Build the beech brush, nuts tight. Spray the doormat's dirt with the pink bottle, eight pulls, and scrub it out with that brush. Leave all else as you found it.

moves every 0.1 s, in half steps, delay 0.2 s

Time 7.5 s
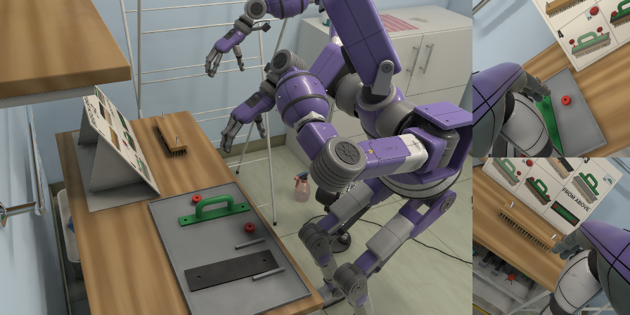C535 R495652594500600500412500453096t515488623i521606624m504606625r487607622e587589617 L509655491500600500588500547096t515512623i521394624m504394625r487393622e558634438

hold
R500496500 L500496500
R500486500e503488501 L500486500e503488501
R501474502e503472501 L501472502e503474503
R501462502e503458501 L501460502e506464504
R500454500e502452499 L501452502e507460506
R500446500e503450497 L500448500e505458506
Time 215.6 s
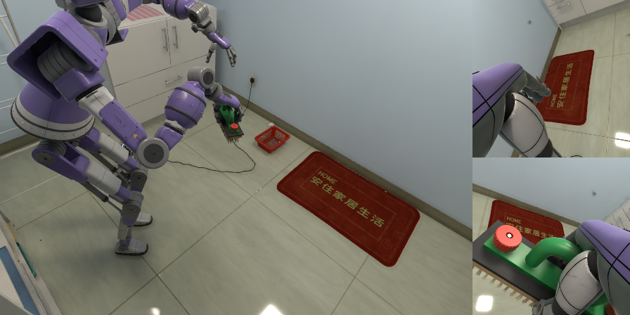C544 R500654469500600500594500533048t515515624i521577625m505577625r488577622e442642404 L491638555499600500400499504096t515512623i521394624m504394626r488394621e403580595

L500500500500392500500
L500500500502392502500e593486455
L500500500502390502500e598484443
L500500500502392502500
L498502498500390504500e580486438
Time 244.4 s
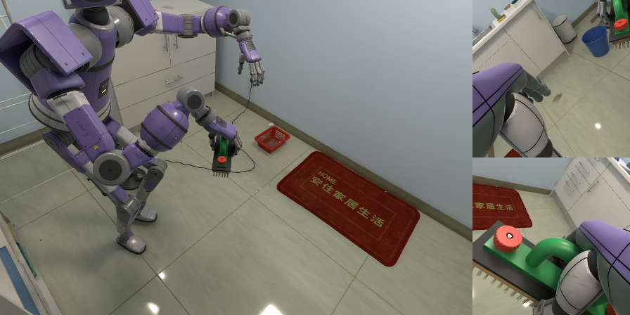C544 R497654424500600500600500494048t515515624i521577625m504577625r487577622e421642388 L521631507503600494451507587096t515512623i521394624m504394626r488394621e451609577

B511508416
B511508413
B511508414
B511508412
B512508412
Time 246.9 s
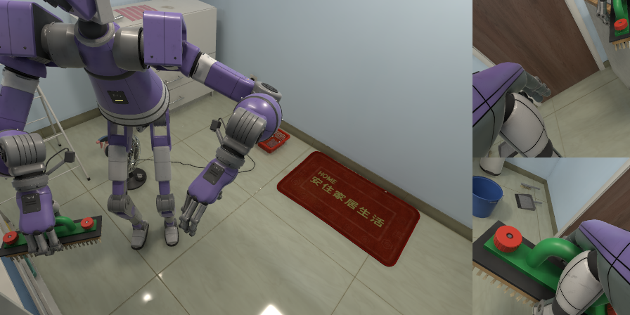C544 R398654340500600500529500404048t515515624i521577625m504577625r487577622e336642401 L485631346495600495564507576096t515512623i521394624m504394626r488394621e525609433

hold
hold
hold
hold
hold
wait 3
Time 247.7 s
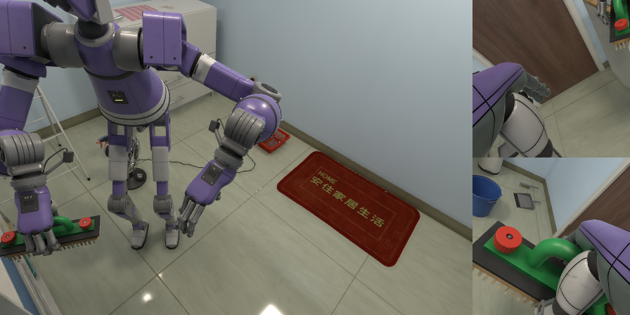C544 R397654340500600500528500404048t514515624i521577625m504577625r487577622e336642401 L485631346495600495564507576096t515512623i521394624m504394626r488394621e525609432

hold
hold
hold
hold
hold
hold
hold
hold
hold
hold
hold
hold
hold
hold
hold
hold
hold
hold
hold
Rt503543486
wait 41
Rt504543486
hold
hold
hold
hold
hold
hold
hold
L500500500498486500500
L500500500498470500500
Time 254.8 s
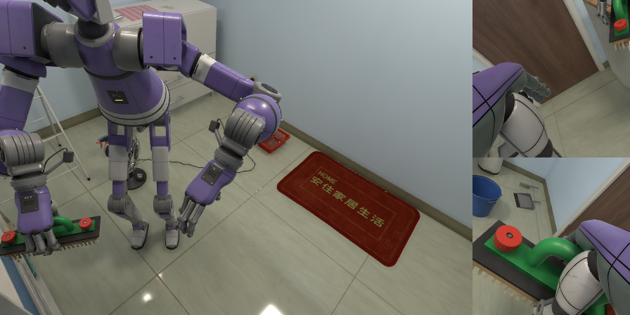C544 R397654340500600500528500404048t515515624i521577625m504577625r487577622e336642401 L485631346495600495564507576096t515512623i521394624m504394626r488394621e525609432

L498500502496464500500
L498498502496464500500
L498500502496466500500
L500500502496464500500
L500500502496464500500
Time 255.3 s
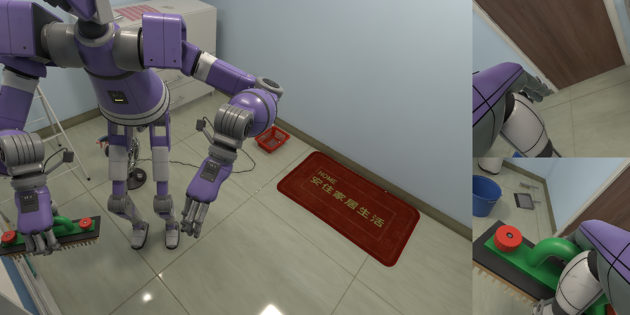C544 R397654340500600500528500404048t515514624i521577625m504577625r487577622e336642401 L484631346497600491542509590096t515512623i521394624m504394626r488394621e527607436

L500500500496464500500
L498500500496464500500
L498500500496464500500
L498498500496464500500
L498498502496466500500
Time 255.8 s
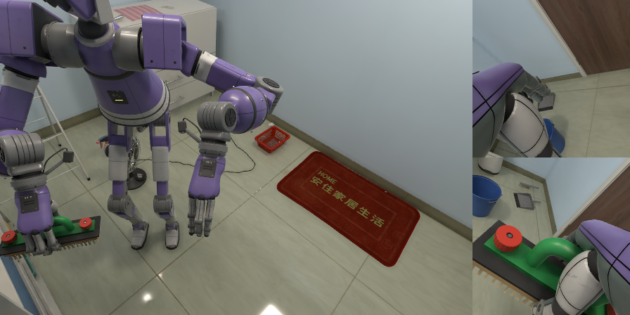C544 R397654340500600500528500404048t515515624i521577625m504577625r487577622e336642401 L484631346500599487511513599096t515512623i521394624m504394626r488394621e527607437

Rt502543486r501493499 L498500502496466500500
L498500500496464500500
L498500498496464500500
L498500500498466500500
L498500500498480500500
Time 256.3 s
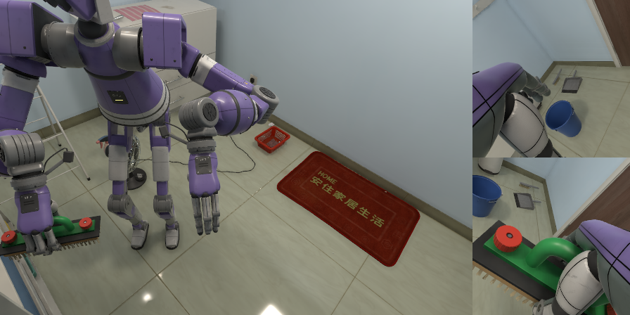C544 R397654340500600500528500404048t515514624i521577625m504577625r488577622e336642401 L484631346504599484478517596096t515512623i521394624m504394626r488394621e524613433

L498500500500492500500
hold
hold
hold
hold
hold
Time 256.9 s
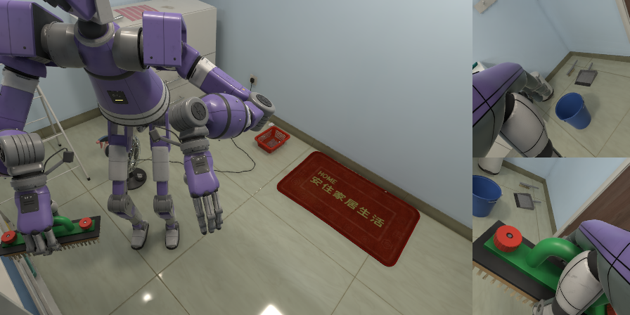C544 R397654340500600500528500404048t515514624i521577625m504577625r488577622e336642401 L484631346506598484466517593096t515512623i521394624m504394626r488394621e521616428

B499501497
B497503491
B494506482
B491508473
B488511465
B485514457
B483517449
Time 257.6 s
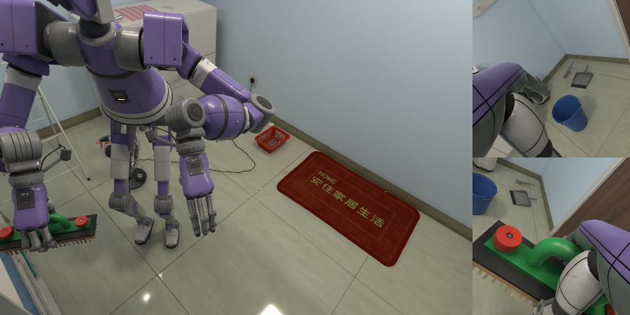C544 R393654343500600500524500403048t515514624i521577625m504577625r488577622e335642407 L480631345505598484471517594096t515512623i521394624m504394626r488394621e521616425

B481519442
Rt501543486 B479521436
B477523429
B476525427
B475526423
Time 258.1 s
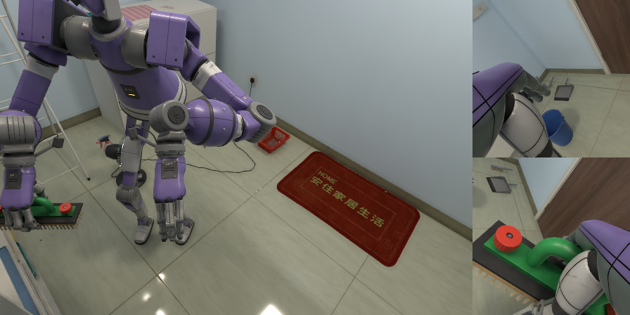C544 R379654356500600500505500400048t515514624i521577625m504577625r488577622e334642430 L464631342502599483489517598096t515512623i521394624m504394626r488394621e520616413

L502500500 B473527418
B473528416
B473529415
B473529414
B473528415
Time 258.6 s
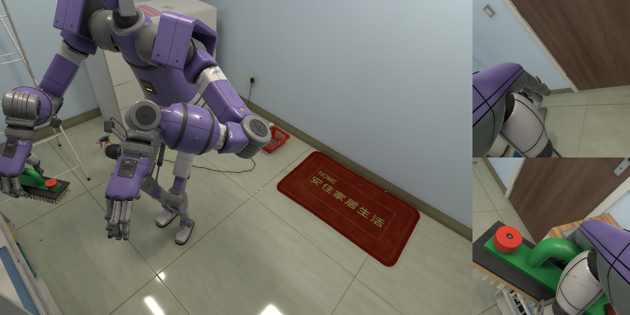C544 R362654382500600500476500403048t514514624i521577625m504577625r488577622e340642465 L440631343497598483518517597096t515512623i521394624m504394626r488394621e513616395

B473528417
B473527419
B475526423
B476525426
B477524429
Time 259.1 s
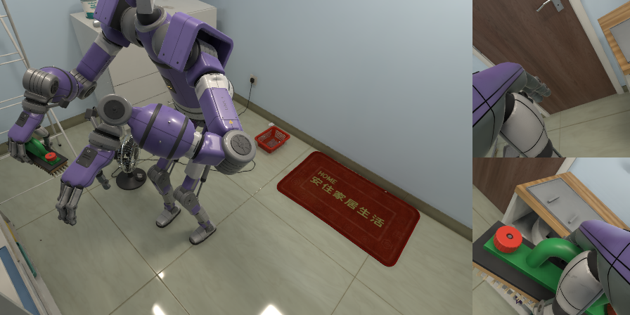C544 R354654412500600500448500415048t514514624i521577625m504577625r488577622e358642499 L416631352492598485546517587096t515512623i521394624m504394626r488394621e502616379

B479521436
B481519442
B484516450
B486514457
B488511464
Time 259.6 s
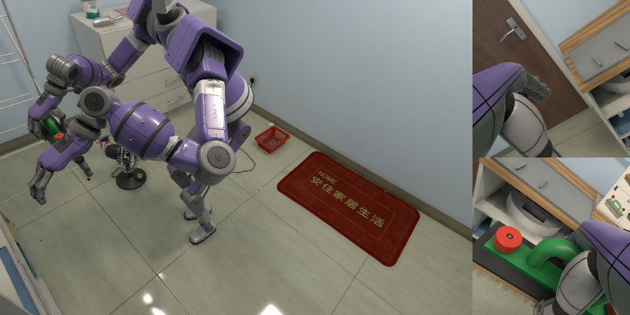C544 R354654437500600500429500430048t514514624i521577625m504577625r488577622e379642520 L400631364489598487566517573096t515512623i521394624m504394626r488394621e489616370

B491508473
B494505482
B497503491
B498501495
B497499492
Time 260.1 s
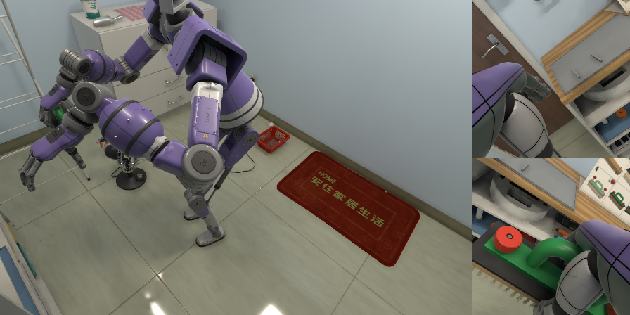C544 R356654450500600500421500439048t514514624i521577625m504577625r488577622e390642529 L392631371487598488574517565096t515512623i521394624m504394626r488394621e482616366

B493496483
B489494474
B486493465
B483492457
B480491449
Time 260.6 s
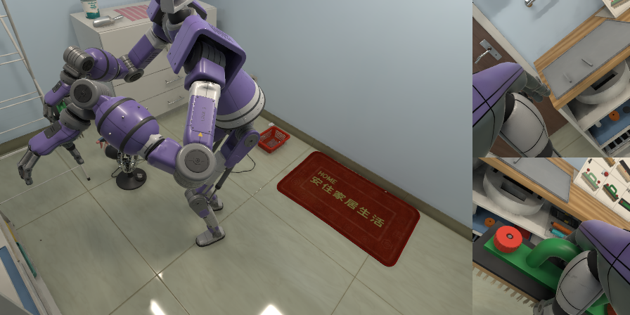C544 R356654457500600500418500443048t514514624i521577625m504577625r488577622e394642535 L388631377487599489577517561096t515512623i521394624m504394626r488394621e478616368

B477489443
B475488437
B473487430
B471487425
B469486423
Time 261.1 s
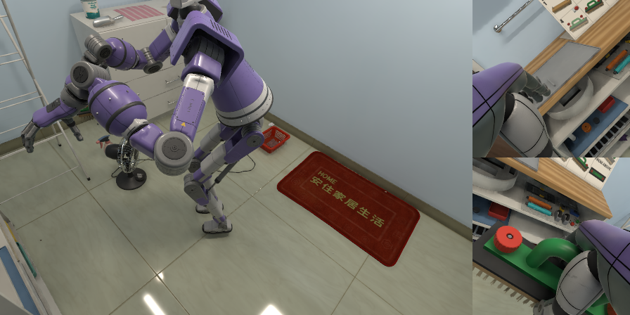C544 R360654489500600500409500459048t514514624i521577625m504577625r488577622e413642558 L378631404485599492587517545096t515512623i521394624m504394626r488394621e464616379

B467485419
B467485416
B467485415
B466485414
B465485414
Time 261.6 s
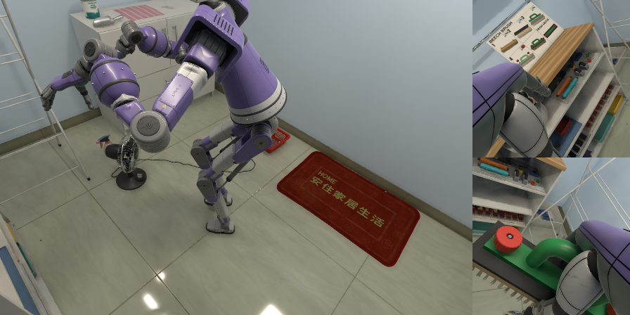C544 R382654540500600500400500490048t514514624i521577625m504577625r488577622e457642591 L371631454483598497597517516096t515512623i521394624m504394626r488394621e443616404

B466485415
B467485417
B469485421
B470486425
Rt503543486m501487496r499493498 B472487430
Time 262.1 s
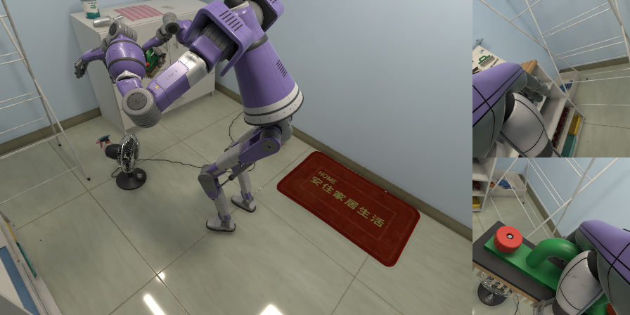C544 R416654580500600500402500521048t514514624i521577625m504577625r488577622e503642605 L380631501483599502597517485096t515512623i521394624m504394626r488394621e434616432

B475488436
B478490444
B480491449
B483492457
B486493464
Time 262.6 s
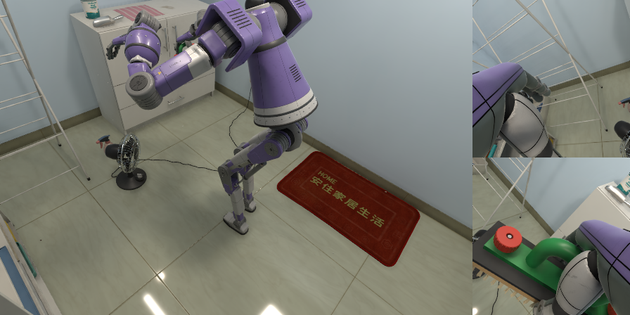C544 R449654602500600500410500543048t515514624i520577625m504577625r487577621e539642606 L396631534484598506591517463096t515512623i521394624m504394626r488394621e432616453

B490494473
B493496482
B497498491
hold
hold
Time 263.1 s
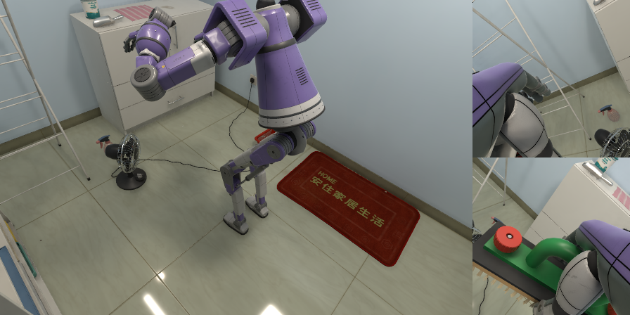C544 R466654609500600500415500552048t515514624i520577625m504577625r487577621e553642605 L406631547485598508587517454096t515512623i521394624m504394626r488394621e433616461

hold
hold
hold
hold
hold
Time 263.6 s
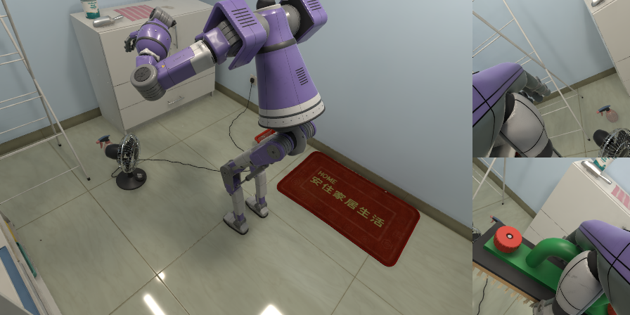C544 R466654609500600500415500553048t515514624i520577625m504577625r487577621e552642605 L405631547485598508587517453096t515512623i521394624m504394626r488394621e433616461

hold
hold
hold
hold
hold
hold
hold
hold
hold
hold
hold
hold
hold
hold
hold
hold
hold
hold
hold
hold
hold
hold
hold
hold
Rt502543486r501494499
hold
hold
hold
hold
hold
hold
hold
hold
hold
hold
hold
hold
hold
hold
hold
hold
hold
hold
hold
hold
hold
hold
hold
hold
hold
hold
hold
hold
hold
hold
hold
hold
hold
hold
hold
hold
hold
hold
hold
hold
hold
hold
hold
hold
hold
Rt503543486m500487497
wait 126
Rm500486496r500495500
hold
hold
Rr501493499
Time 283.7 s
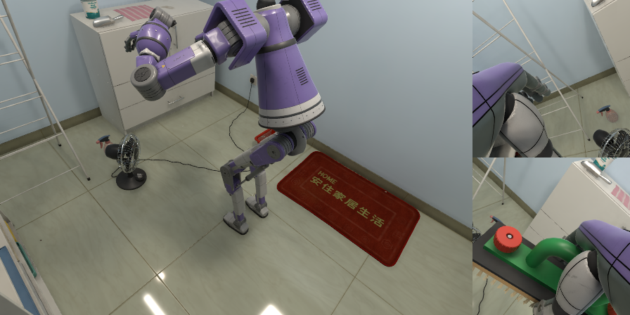C544 R466654609500600500415500553048t515515624i520577625m504577625r487577622e553642605 L405631547485598508587517453096t515512623i521394624m504394626r488394621e433616461

hold
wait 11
Le496486494
Le489464487
Le487448483
Le487442483
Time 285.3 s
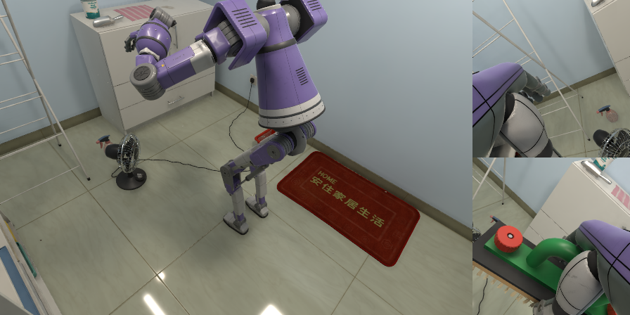C544 R466654609500600500415500553048t515514624i520577625m503577625r487577622e553642605 L405631547485598508587517453096t515512623i521394624m504394626r488394621e433615461

Le491448485
Le493454488
Le493458490
Le494460494
Le496466494
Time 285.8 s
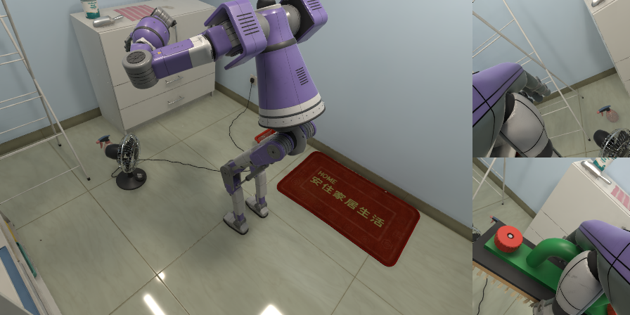C544 R466654609500600500415500553048t515514624i520577625m503577625r487577622e553642605 L405631547484598508587517453096t515512623i521394624m504394626r488394621e430602457

Le498470494
R508500505500502500500 L502510502500504496500e498474498
R533506520500508500500 L509538511495514488500e498490500
R557512536500516500500 L515566517495524480500
R567512543500520500500 L522580521496528476500
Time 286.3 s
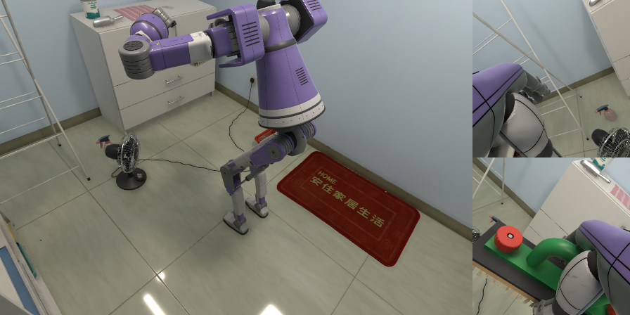C544 R467655610500600500416500554048t515515624i520577625m503577625r487577622e553642605 L406633547487599508586516452096t515512623i521394624m504394626r488394621e429594456

R569514541500520500500 L525584518498526474500
R569512541500518500500 L527580516502526472500
R567514541500518498500 L529576514506522471500
R567514543500518498500 L533578514510520471500
R567514543500518500500 L535576514514518471500
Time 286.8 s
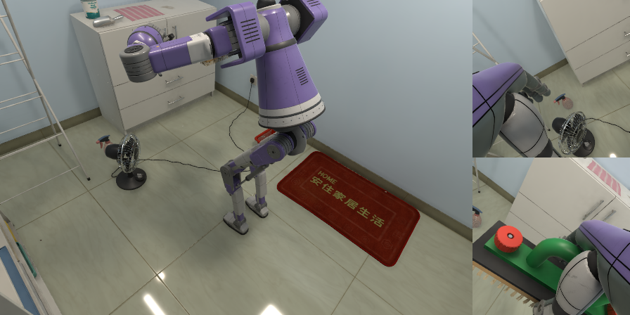C544 R485658621500600500426500567048t515514624i520577625m503577625r487577622e569643606 L413653552511599506573496432096t515512623i521394624m504394626r488394621e429597457

R569514543500520500500 L533570514518514471500
R569514543502520498500 L531564514522508470500
R571514541502520498500 L527558512526502472500
R569514539500518500500e566482495 L521550513528496474500
R573516537500518500500e568480493 L517544511528490476500e506518500
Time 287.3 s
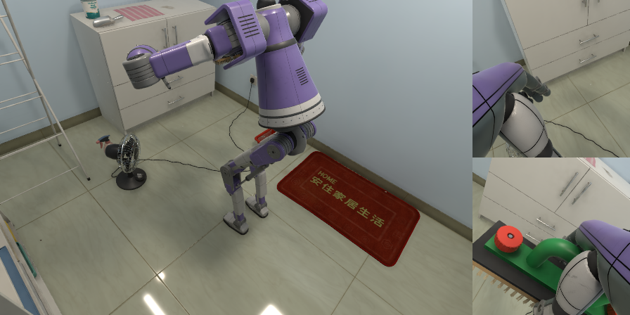C544 R502663632500600500438500579048t515514624i520577625m503577625r487577622e586642605 L423671557538591518562489422096t515512623i521394624m504394626r488394621e430604457

R573516533500520498500e563480487 L511536509527486480500
R572516529502520498500 L500532506527482482500
R572518525502520500500 L494532502527478484500
R576518521500520500500 L488530501525474486500
R577518516500522498500 L484528497523470488500
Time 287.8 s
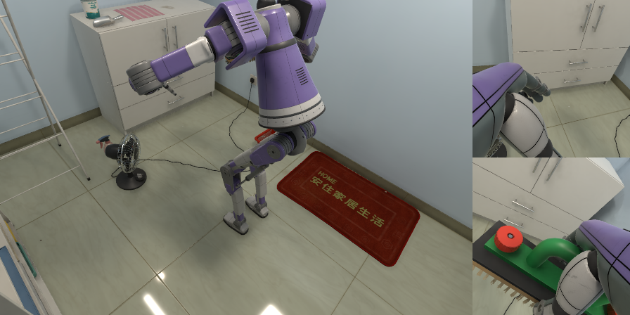C544 R523668642500600500454500589048t515514624i520577625m503577625r487577622e606636600 L425682560550573546570496429096t515512623i521394624m504394626r488394621e433611457

R577518513500522498500 L481526493519470491500
R581520508500522498500 L479526489517468491500
R578518502502520500500 L475524486516466493500
R578520496502520500500 L474526480516464493500
R580520490500520498500 L474526476514464495500
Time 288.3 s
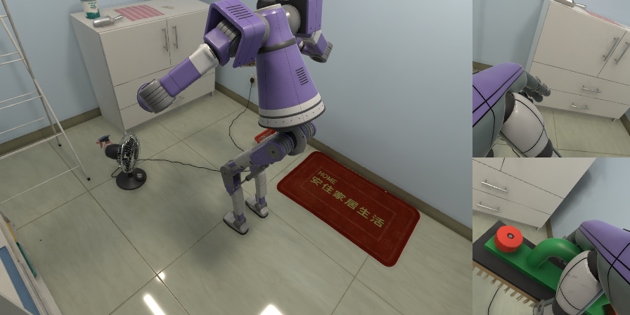C544 R544673645500600500472500596048t515514624i520577625m503577625r487577622e620631591 L420688559540559570587500451096t515512623i521394624m504394626r488394621e443625452

R577520488500520498500 L476528472510464495500e537532487
R577520484500520498500 L476528472510464495500e529524492
R575522477500520500500 L478530468508464493500e526520492
R572520473500520500500 L477528464506462496500
R572522469500520498500 L479532457504462496500
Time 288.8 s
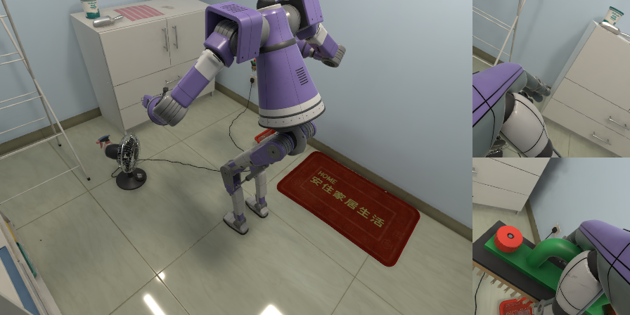C544 R562678642500600500488500599048t515514624i520577625m503577625r487577622e629630578 L413694553519550584598499478096t515512623i521394624m504394626r488394621e451633449

R572520467500520498500 L483532455502462496500
R568520465500518500500e517486429 L487530453502462494500
R568520465500518500500e515484431 L490532449500462494500
R570522465500518498500e509486431 L492534446500464494500
R572522465500518498500e505486431 L496534444498464494500
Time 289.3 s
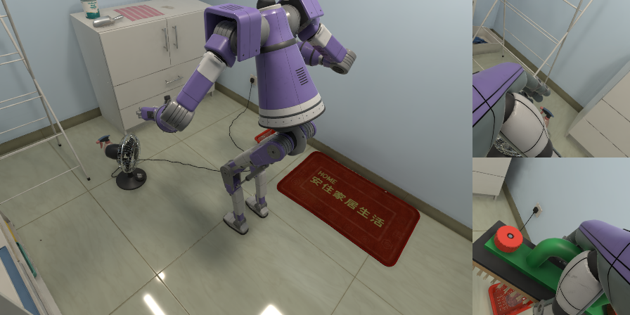C544 R583685632500600500507500600048t515514624i520577625m503577625r487577622e635627555 L407703540489548587599494516096t515512623i521394624m504394626r488394621e458637446

R572522465500518500500e503482436 L500532442498462494500
R572522465500518500500e500482440 L508534441496462494500
R568520467500518498500e498484444 L510532441494462494500
R562518471500516498500e497486452 L514532439493464492500
R550514476500514500500e495490460 L519532436493464492500
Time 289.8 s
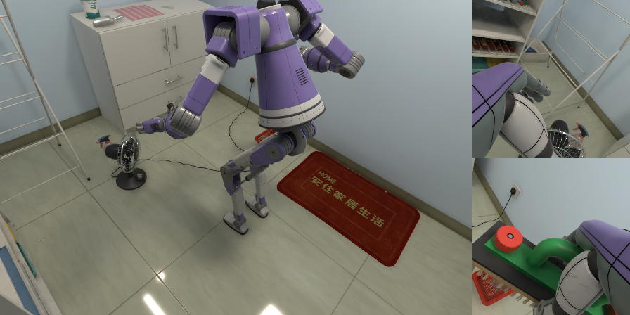C544 R600690624500600500522500598048t515514624i520577625m503577625r487577622e636624541 L406710526466551579589490545096t515512623i521394624m504394626r488394621e464640445

R537508481500510500500e496492474 L525530434493464492500
R519504491500506500500e499494488 L530528438491464491500
L533528435489464491500
L538526437489464491500
R500498500 L543526435489466491500
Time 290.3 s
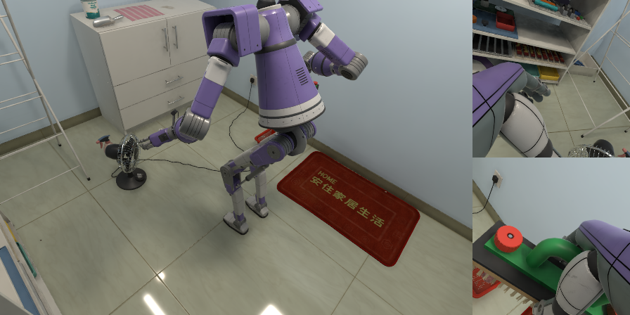C544 R610693620500600500531500595048t515514624i520577625m503577625r487577622e635621532 L412719508447559561569488572096t515512623i521394624m504394626r488394621e472643443

L546522437489466491500
L548516436489466489500
L554514438487466489500
L560514438487466489500e534506496
L562512443487468489500e530506498
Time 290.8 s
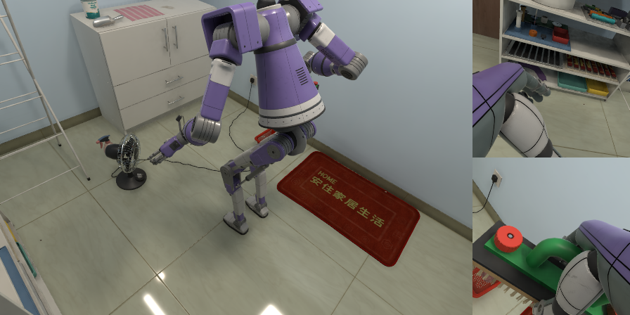C544 R610693620500600500531500595048t515514624i520577625m503577625r487577622e635621532 L425725488437571533539492592096t515512623i521394624m504394626r488394621e484646441

L561508450487470489500
L553504458489476491500e542508501
L538502471491482493500e542508503
L519502485494490496500e528506504
L508502493
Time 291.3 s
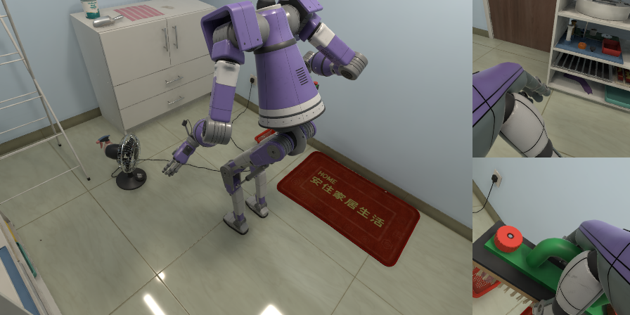C544 R610693620500600500531500595048t515514624i520577625m503577625r487577622e635621532 L439727476439578512517498598096t515512623i521394624m504394626r488394621e491647441

Rt502543486m502486496r499493499
hold
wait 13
B501500500
B505500500
B511500500
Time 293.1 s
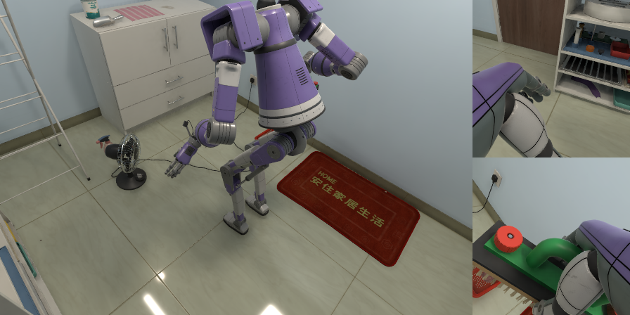C544 R610693620500600500531500595048t515514624i520577625m505577625r486577622e635621532 L440727475439579509514500599096t515512623i521394624m504394626r488394621e495648441

B517499499
B522499499
B528499499
B534499499
L498500500 B540498499
